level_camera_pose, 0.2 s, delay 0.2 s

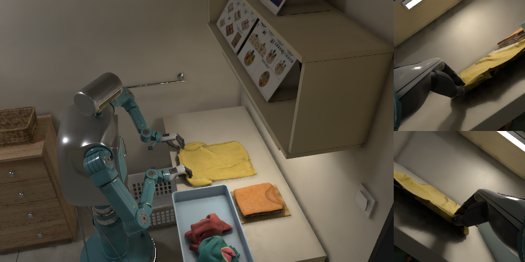R -85 1339 1397, 57 76 32, 75 -64 18, 0, tips 15 39 126, 18 53 126, 4 48 126. L -130 1340 1634, 64 76 -11, -77 64 -10, 0, tips 13 -38 125, 19 -51 126, 4 -50 125. Base. Camera 1378, -2 60 80, 100 3 0
R479835599557576532575436518000t500500500i500500500m500500500 L467835658564576489423564490000t500500500i500500500m500500500 B500500500

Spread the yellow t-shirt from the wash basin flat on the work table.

R479833599556576532575437521000t502523491i501484494m501493496 L468833658564576490423563493000t504477491i501515493m501507496
